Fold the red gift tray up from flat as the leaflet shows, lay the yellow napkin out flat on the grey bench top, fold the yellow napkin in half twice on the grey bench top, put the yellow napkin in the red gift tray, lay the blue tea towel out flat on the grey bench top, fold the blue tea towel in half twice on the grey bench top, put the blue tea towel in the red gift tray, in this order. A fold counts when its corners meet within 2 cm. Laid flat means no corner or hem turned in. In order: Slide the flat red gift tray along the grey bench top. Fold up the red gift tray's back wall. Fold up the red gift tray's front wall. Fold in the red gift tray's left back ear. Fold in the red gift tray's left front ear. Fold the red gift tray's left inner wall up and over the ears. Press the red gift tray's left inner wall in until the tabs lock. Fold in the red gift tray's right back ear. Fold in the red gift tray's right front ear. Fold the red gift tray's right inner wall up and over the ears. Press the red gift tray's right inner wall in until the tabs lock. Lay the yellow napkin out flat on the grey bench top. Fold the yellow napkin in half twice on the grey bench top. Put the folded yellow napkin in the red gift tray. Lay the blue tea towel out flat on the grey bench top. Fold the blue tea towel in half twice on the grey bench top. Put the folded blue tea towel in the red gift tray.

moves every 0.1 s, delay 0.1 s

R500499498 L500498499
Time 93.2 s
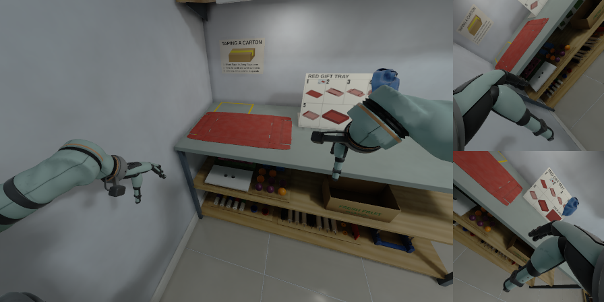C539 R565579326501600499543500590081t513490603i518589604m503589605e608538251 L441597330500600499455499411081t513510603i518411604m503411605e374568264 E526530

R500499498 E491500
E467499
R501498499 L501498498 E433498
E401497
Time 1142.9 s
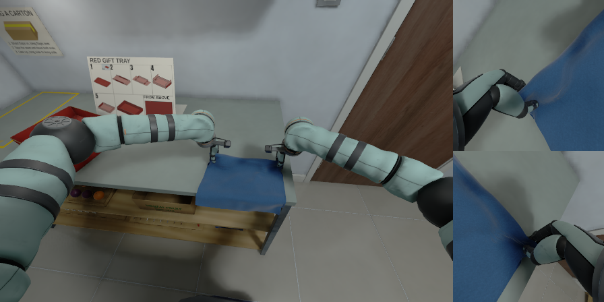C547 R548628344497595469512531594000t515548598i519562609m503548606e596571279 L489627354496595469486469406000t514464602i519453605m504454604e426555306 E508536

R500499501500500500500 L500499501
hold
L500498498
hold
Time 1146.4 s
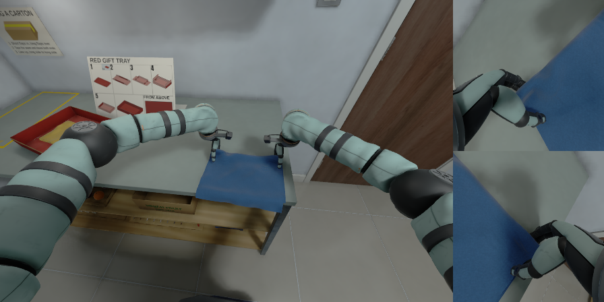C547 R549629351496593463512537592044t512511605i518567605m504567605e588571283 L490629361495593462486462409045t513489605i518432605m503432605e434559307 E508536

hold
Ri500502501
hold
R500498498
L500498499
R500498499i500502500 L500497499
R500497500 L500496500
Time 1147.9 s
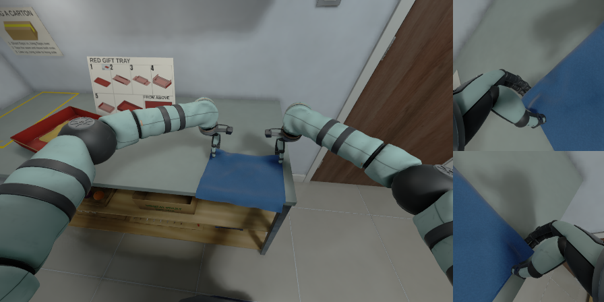C547 R549624353497593464512536593045t512511605i518568606m504568605e588568283 L490624363495593464486464408045t513489605i518432605m503432605e434557307 E508536

R500487500503500500500 L500488501503500499500e498492501
R500485497506500499500 L499486497505500499500
R500484495507500499500 L500484495507500499500
R499482495507500499500 L500482495508500499500
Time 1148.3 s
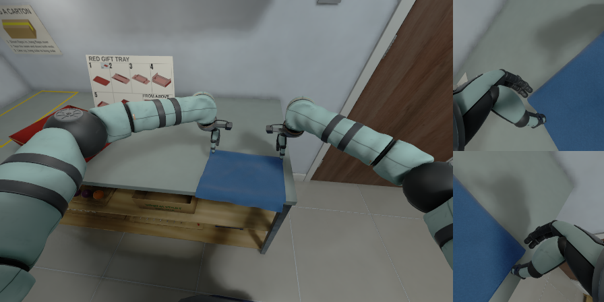C547 R549617353498596472512528595045t512511605i518568606m504568605e592565282 L490617363496596472486471405045t513489605i518432605m503432605e430550306 E508536

R499483495507500499500 L500482495508500499500
R500484496507500499500 L499483495507500499500
R500488497506500499500 L499487496505500499500
R500493498
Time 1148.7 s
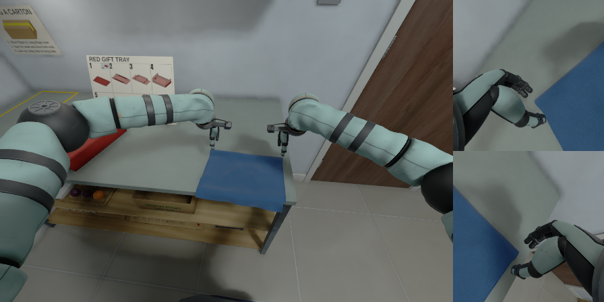C547 R549611352499598482513518598045t512511605i518568606m504568605e597563281 L490611362497598482485482403045t513489605i518432605m503432605e426546306 E508536

hold
hold
hold
R499498494502500500500t500498500i500502500m500502500 L499497494503500500500t500502500i500498500m500498500
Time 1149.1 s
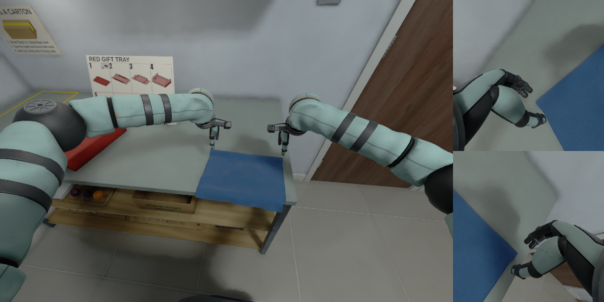C547 R549611352499598482513518598045t512511605i518568606m504568605e597563280 L490611362498598482485482403045t513489605i518432605m503432605e425546305 E508536

R498497488505500500500 L498496488506500500500
R498495482509500499500 L497496482508500499500m500498500
R497495477511500498500 L497497477510500498500
R497496475511500498500 L497497475511500498500
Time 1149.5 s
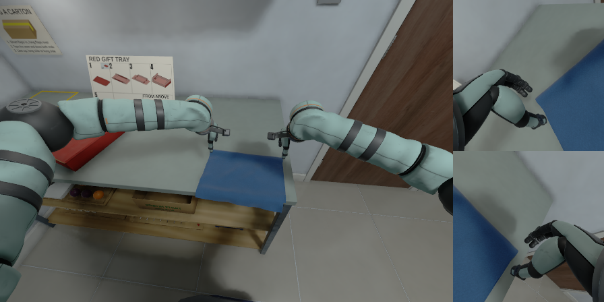C547 R548610346501600495513505599048t512509605i518569606m504569605e603564276 L489610356499600494485494401048t512491605i518430605m503431605e419545303 E508536

R496497475511500499500 L496496476511500499500
R496498476511500499500 L497496476510500499500
R496498476511500498500 L498497476510500499500
R496497476511500498500 L497498476511500499500
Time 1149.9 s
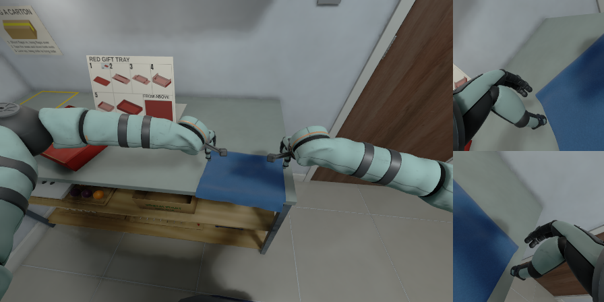C547 R546609336503599513513487598048t512509605i518570606m504569605e609567271 L488609346501599511485512402048t513491605i518430605m503430605e413545301 E508536

R497497476511500498500 L496498476511500499500
R498497476511500498500e507506492 L496497476511500498500e494505497
R497497476511500499500 L496497476511500498500
R497498476511500499500 L497497476511500499500
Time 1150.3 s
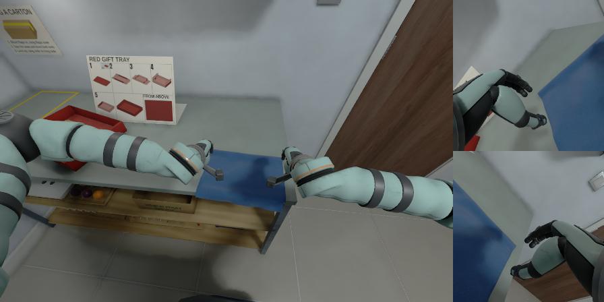C547 R545608326505595530513470594048t512509605i518570606m504569605e612570267 L486608336504596529486529405048t513491605i518430605m503430605e409548299 E508536

R497500477512500498500 L497498477510500499500
R497503478512500498500 L497501478511500499500
R497505477511500498500 L497503478511500499500
R496507477511500498500e498519491 L497506479511500499500e502523499
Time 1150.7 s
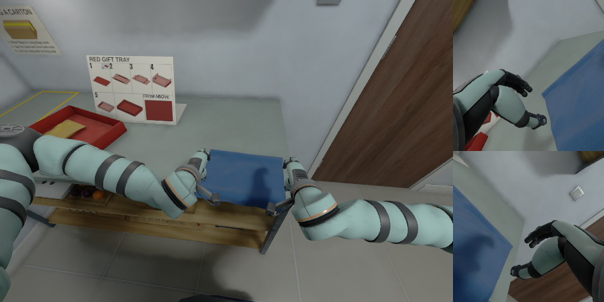C547 R544609317508588546511453588048t512509605i518570606m504569605e612579263 L485608327506590544487544411048t513491605i518430605m503430605e408556298 E508536

R496510477512500498500 L497509481511500499500
R497511478512500498500 L497510481511500499500e500534493
R497511479511500499500 L497509481512500498500e497539488
R497511479511500499500 L496509481512500498500e496539485
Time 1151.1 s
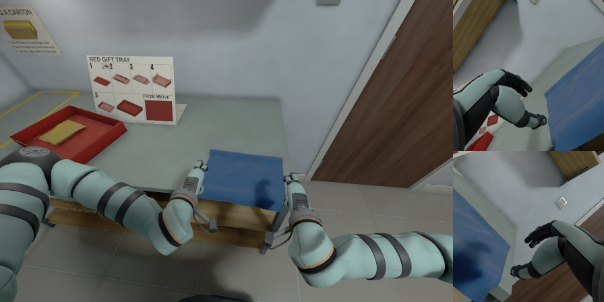C547 R543613310510580560510440579048t512509605i518570606m504569605e611586259 L484611321508582557487557419048t513491605i518430605m503430605e408566297 E508536

R496510478512500498500 L496510481511500499500e496537483
R496511479512500498500 L497510481511500499500
R497512480512500498500 L498510481512500499500e498532481
R498514483512500498500 L498512482512500499500
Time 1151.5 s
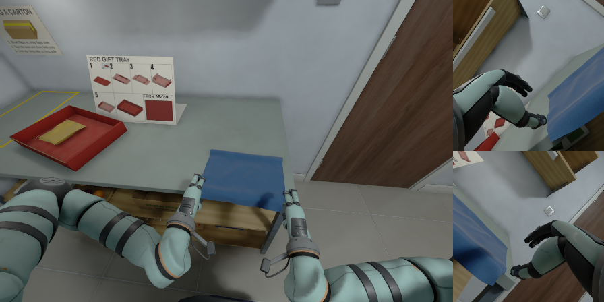C547 R541619300512566574508425565048t512509605i518570606m504569605e609596253 L482616312510569572489572432048t513491605i518430605m503430605e406585288 E508536

R499517486511500499500 L498514484511499499500e500527481
R499519490511500499500 L499517488511500498500e500525481
R499520492512500498500 L498519491512500498500
R499520493512500498500e491517487 L498520493512500499500e501520482
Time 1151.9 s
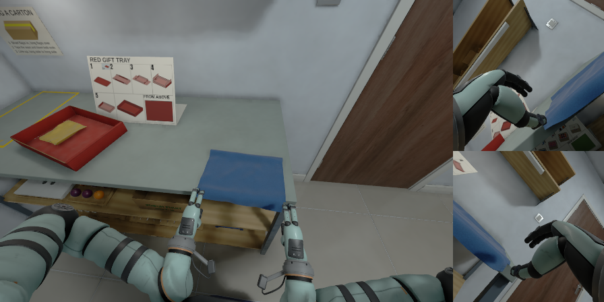C547 R541627296513551585506414550048t512509605i518570606m504569605e606603248 L481623307511555583492583446048t513491605i518430605m503430605e406596280 E508536

R499519495511500499500 L499520494511500499500
R499516496508500499500e493514486 L499516495508500499500e502515485
R500511497506500499500 L499510496506500499500
R500505498 L499504498
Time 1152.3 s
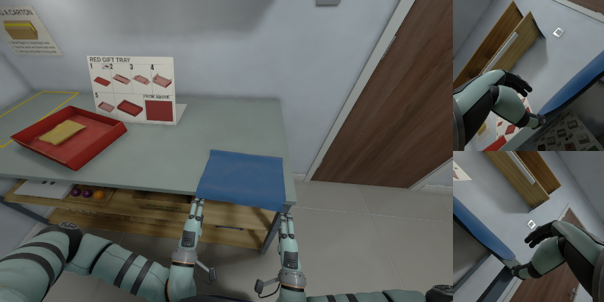C547 R540634295514538591505408538048t512509605i518570606m504569605e602609243 L481630305512543589493590457048t513491605i518430605m503430605e407604273 E508536

R500500499501500500500 L500501499
hold
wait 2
R500499501 L500498502
R499499503 L499499504e498499499
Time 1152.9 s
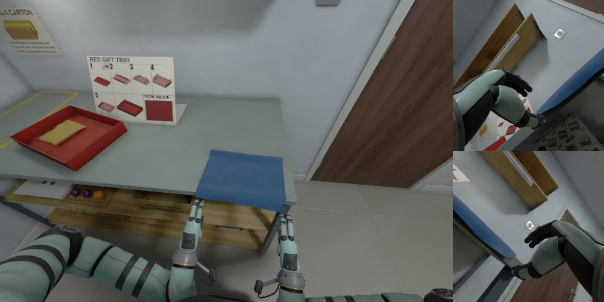C547 R540634295514538592505407537048t512509605i518570606m504569605e602609242 L481630305512543590493590458048t513491605i518430605m503430605e407604273 E508536

R499499504 L499500505
R499499504 L499499505
R499499504 L499499505e497500499
R499499504 L499500505
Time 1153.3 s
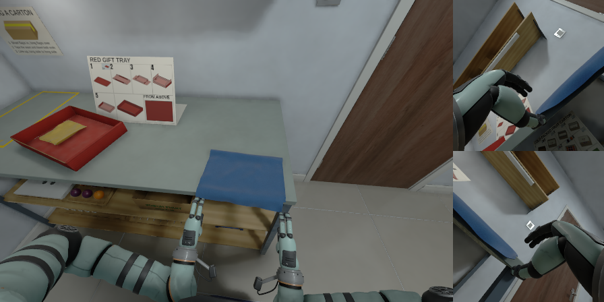C547 R540634297514538592505407537048t512509605i518570606m504569605e601609244 L481631308512543590493590458048t513491605i518430605m503430605e406604272 E508536

R498499504 L499500504
R498499504 L499499504
R499499504 L499499504
R500499504 L499499504
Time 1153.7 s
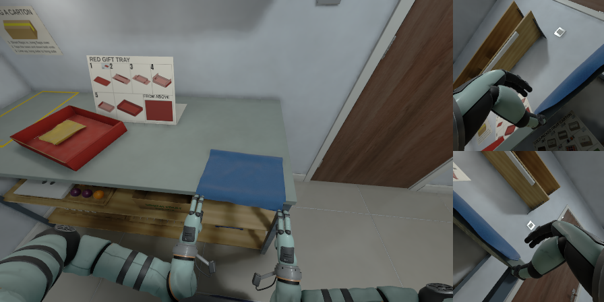C547 R539634299514538592505407537048t512509605i518570606m504569605e601609245 L480631310512543590493590458048t513491605i518430605m503430605e406603273 E508536

R499499504 L500499504
R499499504 L500500505
R499499504 L499500505
R499499504 L499499505
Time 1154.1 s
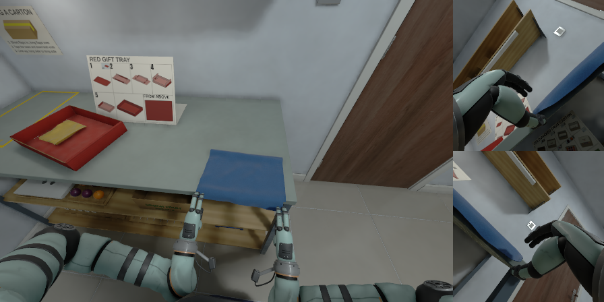C547 R539635301514538592504407537048t512509605i518570606m504569605e600609245 L480631312512543590493590458048t513491605i518430605m503430605e406602273 E508536

R499499504 L499499505
R499499504 L499500505
R500499504 L499500504
R500499504 L500499504
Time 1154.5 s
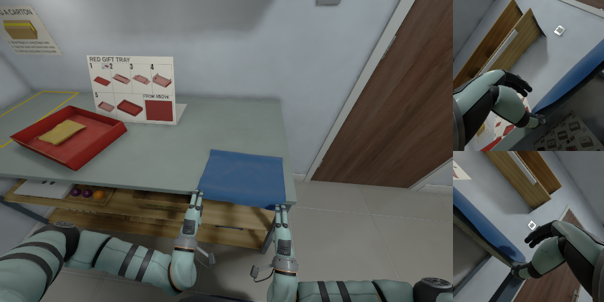C547 R539635303514538592504407537048t512509605i518570606m504569605e599609247 L479632315512543590493590458048t513491605i518430605m503430605e405601274 E508536

R500499505 L501498503
R500499505 L501498503
R501499504 L501498503
R501499504 L500498503
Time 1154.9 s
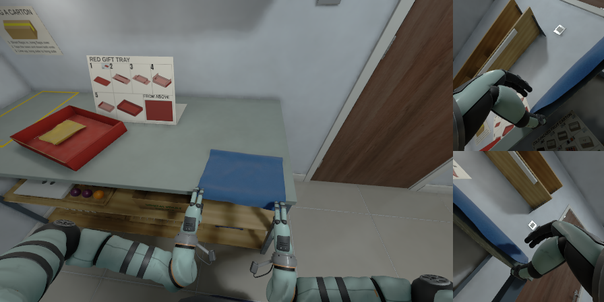C547 R539635306514538592505407537048t512509605i518570606m504569605e599608248 L480632317512543590493590458048t513491605i518430605m503430605e406601275 E508536

R501499505 L500498503
R501498505 L500498503
R501498505 L501499503
R501499505 L501499503
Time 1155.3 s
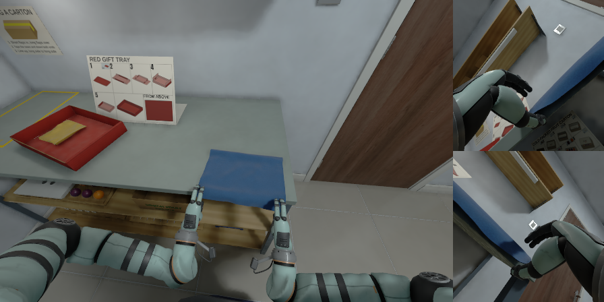C547 R539635308514538592504407537048t512509605i518570606m504569605e599608249 L480631318512543590493590458048t513491605i518430605m503430605e406601275 E508536

R501498505 L501498503
R500498504 L501498503
R500499504e498496506 L501499503
R501499504 L501499503
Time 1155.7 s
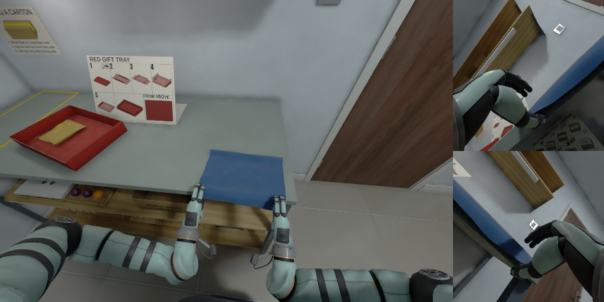C547 R539635311514538592505407537048t512509605i518570606m504569605e599607251 L480632320512543590493590458048t513491605i518430605m503430605e407600276 E508536

R501498504 L501498503
hold
L500499500
R500499499
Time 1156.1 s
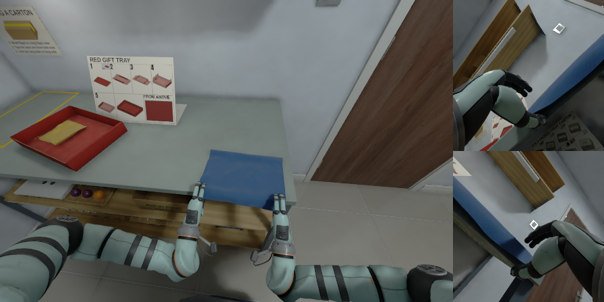C547 R540635312514538592504407537048t512509605i518570606m504569605e599606251 L481632322512543590493590458048t513491605i518430605m503430605e407600277 E508536

hold
R500498499 L500498499
R500496499 L500496500
R500493499 L500495500
R500492499 L500495500
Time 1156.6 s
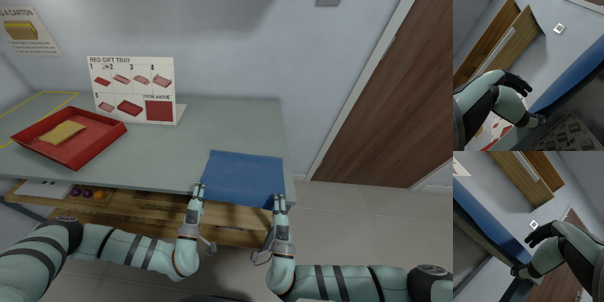C547 R540635312514538592505407537048t512509605i518570606m504569605e599606251 L480631322512543590493590458048t513491605i518430605m503430605e407600277 E508536

R500493499 L500495501e501496506
R500494499 L500495501
R500493499 L500495500
R501492499 L500493499
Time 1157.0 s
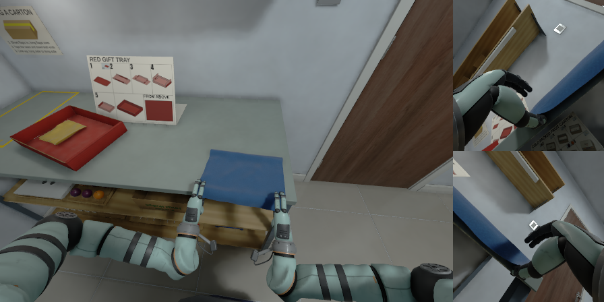C547 R540632312514538591505407538048t512509605i518570606m504569605e600605252 L480630322512543589493590458048t513491605i518430605m503430605e407598278 E508536

R501492499 L500493499
R500493499 L500493499
R500493500 L500494499
R500493500 L500494499
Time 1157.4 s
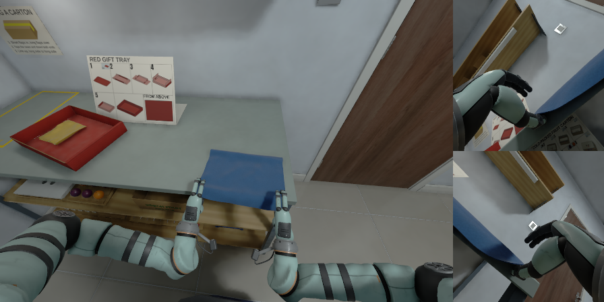C547 R540629312514538591504407537048t512509605i518570606m504569605e601604252 L480627322512543589493590458048t513491605i518430605m503430605e406597279 E508536

R500493499 L500493499
R500493499 L501492499
R500493499 L501493499
R500493499 L500494500
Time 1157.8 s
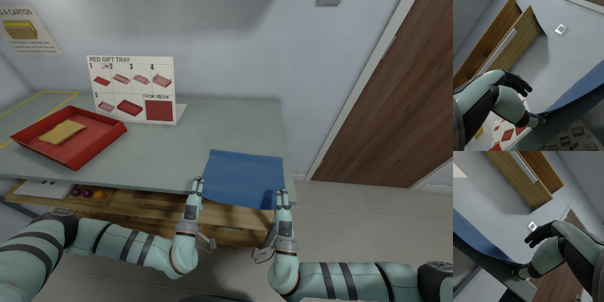C547 R540627312514538591504407537048t512509605i518570606m504569605e602603252 L481625322512543590493590458048t513491605i518430605m503430605e405597279 E508536

R500493499 L499494500
hold
L500498499
hold
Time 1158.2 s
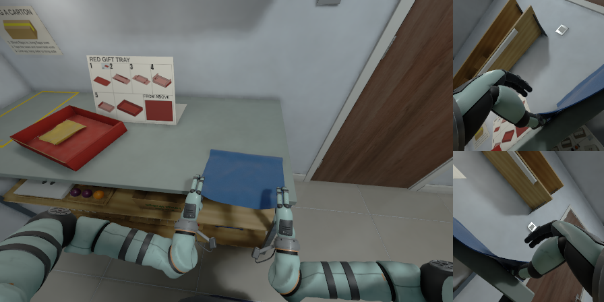C547 R540625312514538592505407537048t512509605i518570606m504569605e602603252 L481623322512543590493590458048t513491605i518430605m503430605e405596279 E508536

hold
L500499499
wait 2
R500498500 L500497501
R500497500 L500496503
L500497503
L501497502
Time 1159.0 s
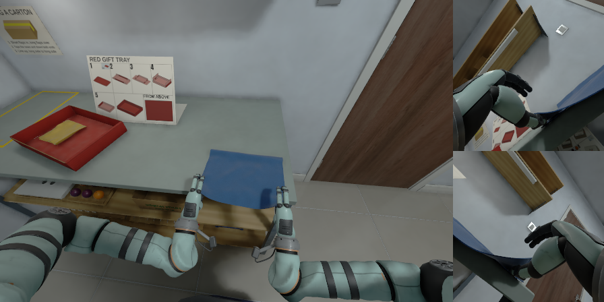C547 R540625312514538592505407537048t512509605i518570606m504569605e602603253 L481623324512543590493590458048t513491605i518430605m503430605e405595280 E508536

R500498499 L501497501
hold
hold
hold
hold
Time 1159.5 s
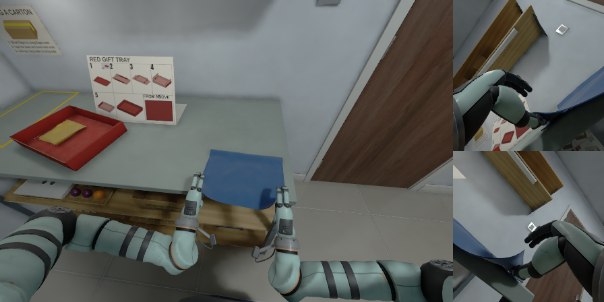C547 R540624312514538592504407537048t512509605i518570606m504569605e602603253 L481622324512543590493590458048t513491605i518430605m503430605e405595280 E508536

R500500499t500502500i500498500m500497500 L500500498t500497500i500503500m500503500
R500501498t500505500i500495500m500495500e499499503 L499502497t500495500i500505500m500505500
R499502497m500495500 L499503497t500495500i500505500
R499503497t500505500i500495500m500495500 L500503497t500495500i500505500m500505500
R500503497t500504500i500494500m500495500 L500502497t500496500i500505500m500505500
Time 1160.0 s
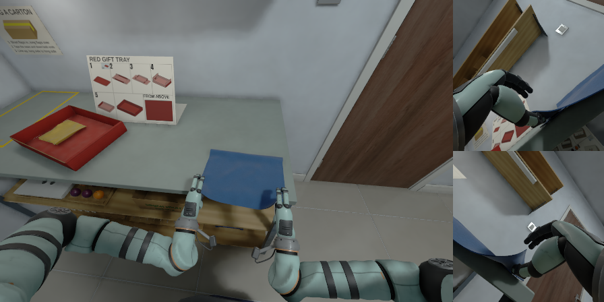C547 R539625312514538592505407537040t512513605i518565606m504565605e602603253 L481624323512543590493590458040t513487605i518435605m503435605e405596279 E508536

R500502497t500504500i500494500m500495500 L500502497t500496500i500505500m500505500
R500502497t500504500i500494500m500495500 L500502497t500496500i500505500m500505500
R500501497t500505500i500494500m500495500 L500502497t500495500i500505500m500505500
Rt500505500i500494500m500495500 Lt500495500i500505500m500505500
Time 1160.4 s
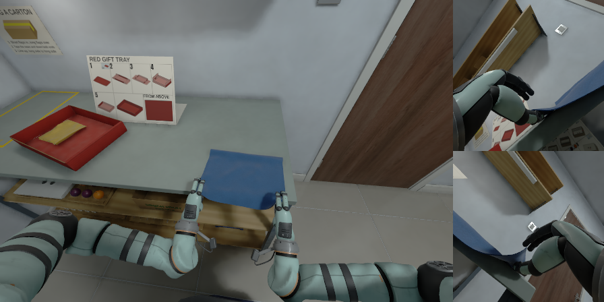C547 R539627311514538592505407537029t512517605i518558606m504559605e601604252 L480625322512543590493590458029t513483605i518441605m503441605e405597278 E508536

Rt500505500i500494500m500495500 Lt500495500i500505500m500505500
R500499499t500506500i500494500m500495500 L500499499t500495500i500505500m500505500
Rt500505500i500494500m500495500 Lt500495500i500505500m500505500
Rt500505500i500494500m500495500 Lt500495500i500505500m500505500
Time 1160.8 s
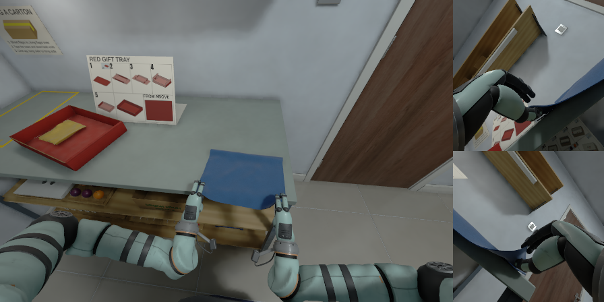C547 R539627311514538592505407537018t513522605i518552606m504554605e601604252 L480626322512543590493590458019t513478605i518446605m503446605e405597278 E508536

Rt500506500i500493500m500495500 Lt500495500i500505500m500505500
Rt500506500i500493500m500495500 Lt500495500i500505500m500505500
Rt500506500i500493499m500494500 Lt500494500i500505500m500505500
Rt500506500i500493498m500494500 Lt500494500i500505500m500505500
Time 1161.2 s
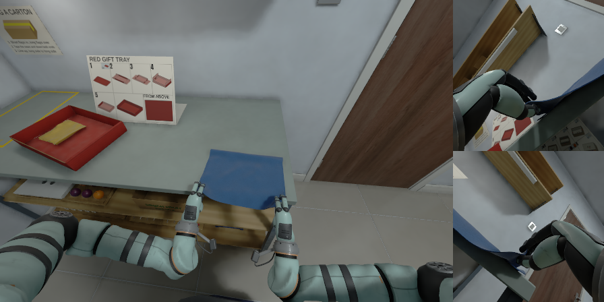C547 R539627311514538592505407537004t513529605i518544606m504547606e601604252 L480626322512543590493590458006t513471605i518452605m503453605e405597278 E508536

Rt500506499m500494499 Lt500494500i500506500m500505500
Rt500508499m500494499 Lt500494500i500506499m500505500
Rt500507498m500498499 Lt500493500i500506499m500505500
Rt501514496i499492497m500496498 Lt500491499i500506498m500505500
